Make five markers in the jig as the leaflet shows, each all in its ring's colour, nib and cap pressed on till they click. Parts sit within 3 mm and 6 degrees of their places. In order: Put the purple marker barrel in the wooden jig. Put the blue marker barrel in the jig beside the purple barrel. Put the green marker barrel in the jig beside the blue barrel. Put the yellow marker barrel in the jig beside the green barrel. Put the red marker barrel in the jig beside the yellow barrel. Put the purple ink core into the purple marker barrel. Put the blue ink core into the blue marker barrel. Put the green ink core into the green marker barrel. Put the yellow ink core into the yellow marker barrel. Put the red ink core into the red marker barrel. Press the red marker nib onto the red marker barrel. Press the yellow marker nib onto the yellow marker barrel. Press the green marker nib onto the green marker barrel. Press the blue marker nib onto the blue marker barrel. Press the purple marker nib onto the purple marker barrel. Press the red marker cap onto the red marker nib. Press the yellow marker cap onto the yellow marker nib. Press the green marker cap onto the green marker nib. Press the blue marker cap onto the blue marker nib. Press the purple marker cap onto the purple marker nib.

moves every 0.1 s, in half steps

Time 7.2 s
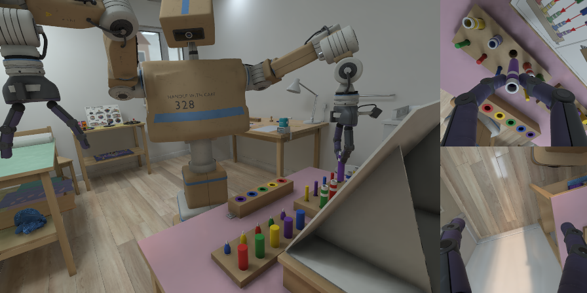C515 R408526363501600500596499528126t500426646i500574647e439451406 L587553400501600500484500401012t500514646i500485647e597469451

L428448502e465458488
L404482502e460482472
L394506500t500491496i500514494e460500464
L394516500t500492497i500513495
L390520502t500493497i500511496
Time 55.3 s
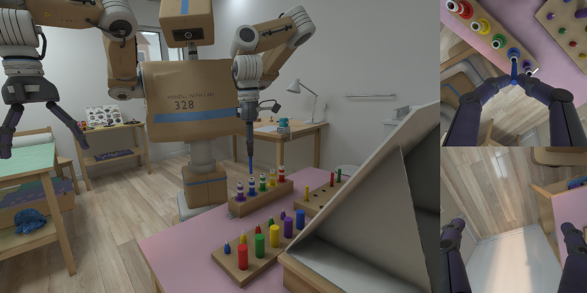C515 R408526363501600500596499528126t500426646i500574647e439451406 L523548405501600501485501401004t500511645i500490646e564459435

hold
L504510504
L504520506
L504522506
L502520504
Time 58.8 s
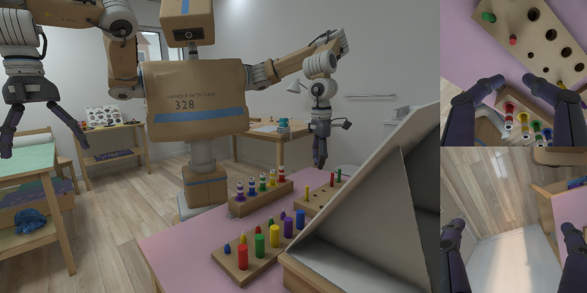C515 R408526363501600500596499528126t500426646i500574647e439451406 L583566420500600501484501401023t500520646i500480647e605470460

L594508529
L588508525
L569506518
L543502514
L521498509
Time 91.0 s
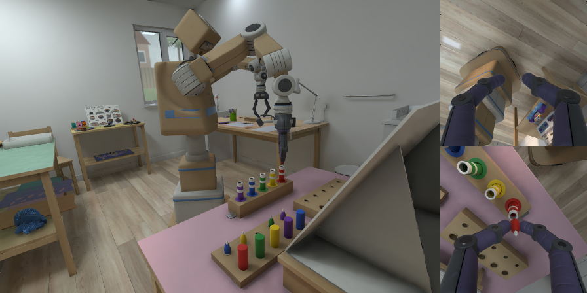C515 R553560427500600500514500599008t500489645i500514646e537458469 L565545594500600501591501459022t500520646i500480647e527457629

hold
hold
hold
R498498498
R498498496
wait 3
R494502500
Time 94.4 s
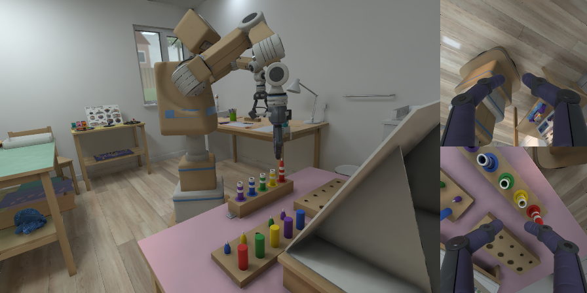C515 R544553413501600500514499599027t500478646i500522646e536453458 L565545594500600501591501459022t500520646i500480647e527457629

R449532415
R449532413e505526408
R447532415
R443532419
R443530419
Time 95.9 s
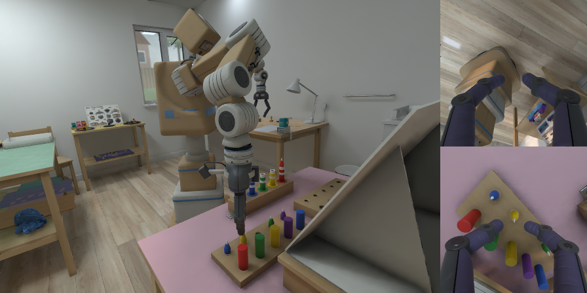C515 R511575358500600501514499599027t500478646i500522646e522474402 L565545594500600501591501459022t500520646i500480647e527458629

hold
hold
hold
R498496504
R500496504
R500496504
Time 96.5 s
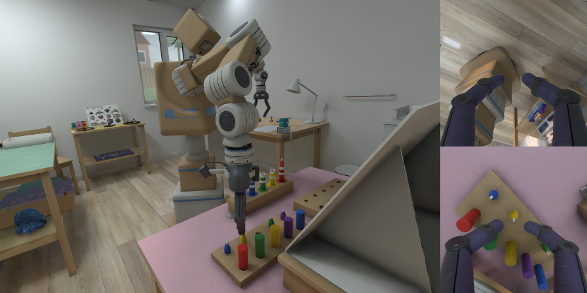C515 R512575358500600500514500599027t500478646i500522646e522474402 L565545594500600501591501459022t500520646i500480647e527457629

hold
hold
R498512502
R500528502
R500540500
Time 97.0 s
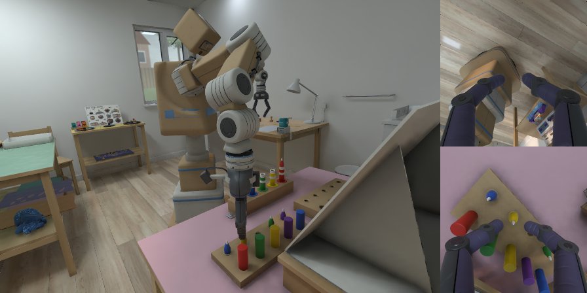C515 R512578358500600500514500599027t500478646i500522646e522476402 L565545594500600501591501459022t500520646i500480647e527457629

R500540502t500506500i500496501
R498526502
R500512504t500506499i500496500
Rt500506500i500494500
Rt500505500i500494500
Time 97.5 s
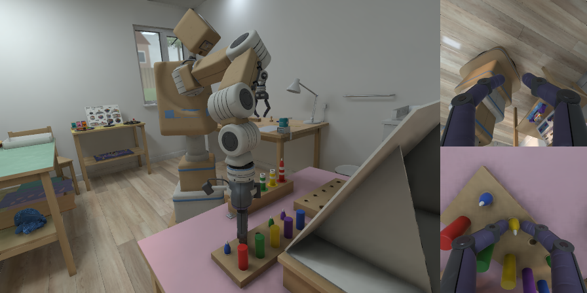C515 R512585359500600500514500599013t500486646i500516647e522481400 L565545594500600501591501459022t500520646i500480647e527457629

Rt500505500i500495500
Rt500502499i500499499
Rt500507497i500491496
R498496502t500512494i500482492
R498480502t500516492i500477489
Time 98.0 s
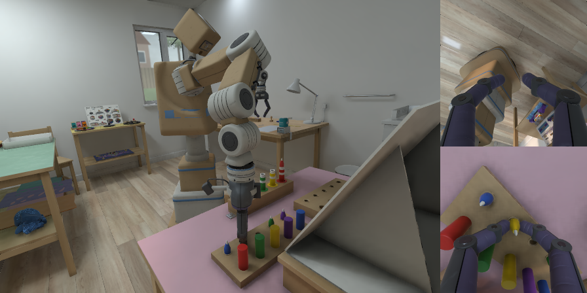C515 R512584359500600500514500599009t500488646i500514646e522481400 L565545594500600501591501459022t500520646i500480647e527457629

R498460502t500515493i500478490
R501436512
R507422526
R521428551
R534446572
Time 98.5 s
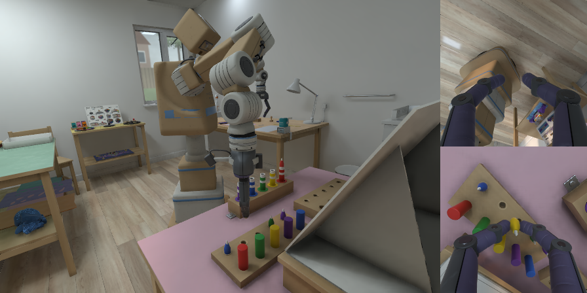C515 R516568366501600500514500599008t500489645i500514646e526469408 L565545594500600501591501459022t500520646i500480647e527457629

R543462586
R543474590e537468580
R543478594
R541478594
R541480594
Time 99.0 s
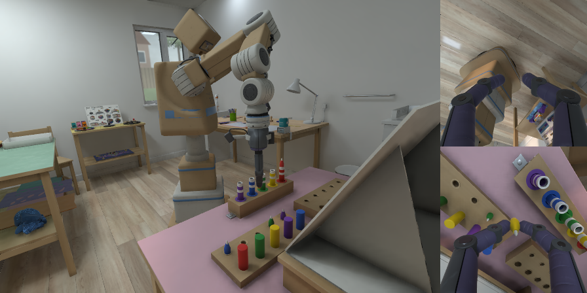C515 R528562390500600499514500599008t500489645i500514646e536461431 L565545594500600501591501459022t500520646i500480647e527457629

R541482592
R543482590
R543482588
R543484588
R537490580e494490574
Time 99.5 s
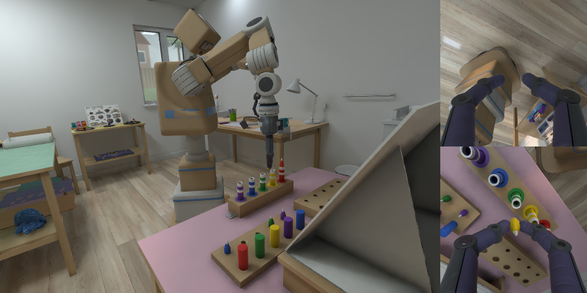C515 R540558413500600500514500599008t500489645i500514646e538457456 L565545594500600501591501459022t500520646i500480647e527457629

R526500561
R516508537
R507508516
R500502504
hold
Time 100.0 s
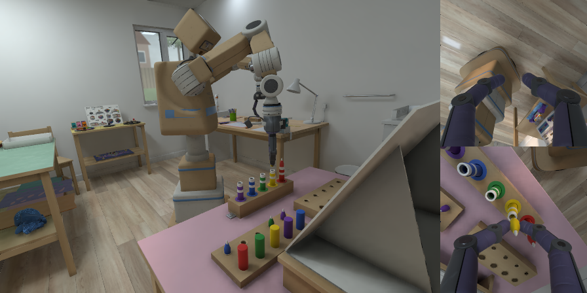C515 R543560420500600500514500599008t500489645i500514646e538457464 L565545594500600501591501459022t500520646i500480647e527457629

hold
hold
hold
R498498498
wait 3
R498506496
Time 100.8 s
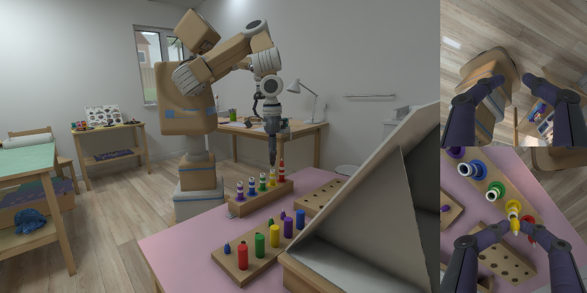C515 R543560420500600500514500599008t500489645i500514646e538457463 L565545594500600501591501459022t500520646i500480647e527457629

R498512494
R500516496
R500514500
R496514500
R496512500
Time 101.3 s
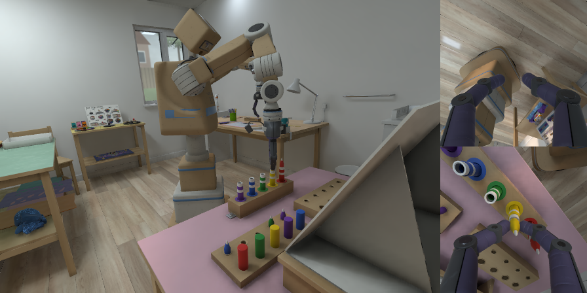C515 R543564420500600500514500599008t500489645i500514646e540460462 L565545594500600501591501459022t500520646i500480647e527457629

R496512498
R496512498
hold
Rt500511495i500484493
R498500498t500504499i500494499
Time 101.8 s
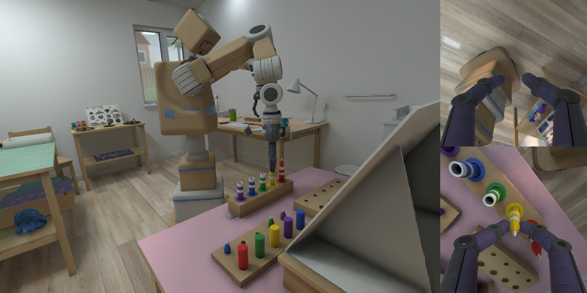C515 R543566420501600500514500599008t500489645i500513645e540461461 L565545594500600501591501459022t500520646i500480647e527457629

R498496498t500499500i500501500
R498496498t500497500i500503500
Rt500495500i500505500
Rt500490500i500508501
Rt500492500i500505501
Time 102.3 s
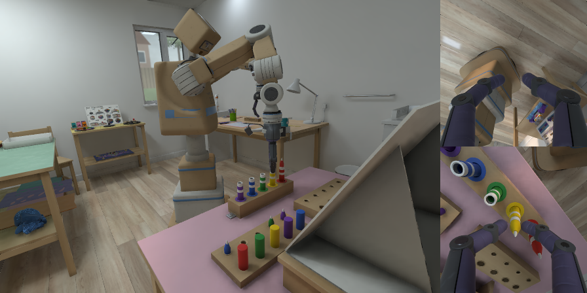C515 R543566419500600500514500599021t500482646i500519646e540461461 L565545594500600501591501459022t500520646i500480647e527457629

Rt500496500
R498494500
R496480500
R496462500
R496436498
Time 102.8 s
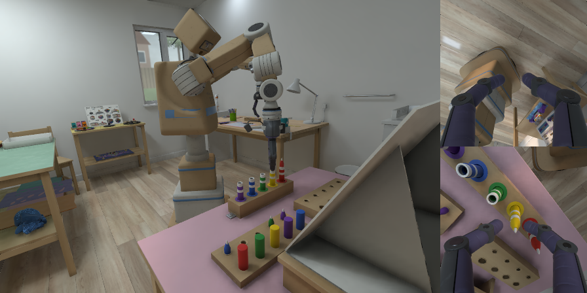C515 R542563419500600500514500599027t500478646i500522647e539458462 L565545594500600501591501459022t500520646i500480647e527457629

R496422492
R488446463
R482482431e498490434
R479518413e509512411
R481536409
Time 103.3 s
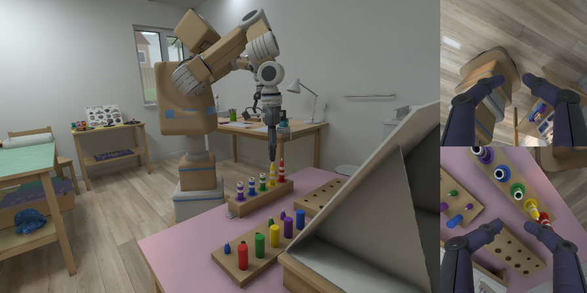C515 R540553407500600501514499599027t500478646i500522647e536452453 L565545594500600501591501459022t500520646i500480647e527458629

R477544411
R477544415
R475546415
R477544417
R479546421
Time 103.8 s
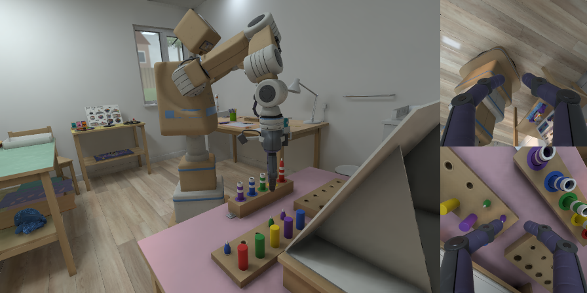C515 R534565384500600501514499599027t500478646i500522647e536464428 L565545594500600501591501459022t500520646i500480647e527458629

R482544431
R485538451
R490528471
R495512488
hold
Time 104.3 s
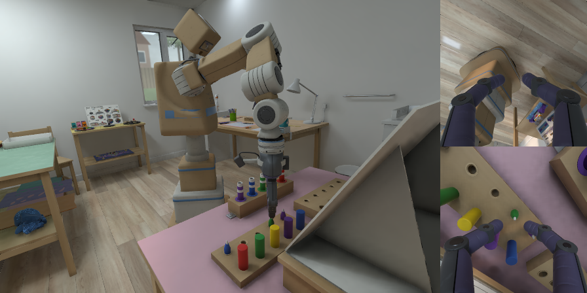C515 R531575372500600501514499599027t500478646i500522647e533472416 L565545594500600501591501459022t500520646i500480647e527458629

hold
hold
hold
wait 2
R498496504
hold
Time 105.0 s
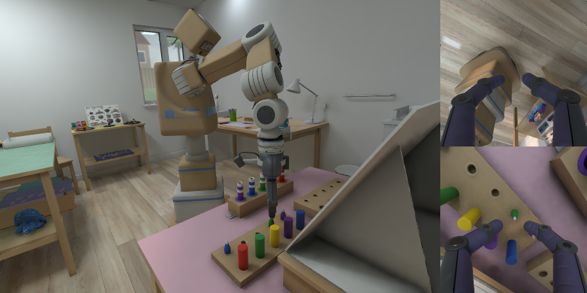C515 R531575372500600500514500599027t500478646i500522647e533472416 L565545594500600501591501459022t500520646i500480647e527458629

hold
hold
R500514502
R500530502
R498540502
R498540502t500505500i500495500
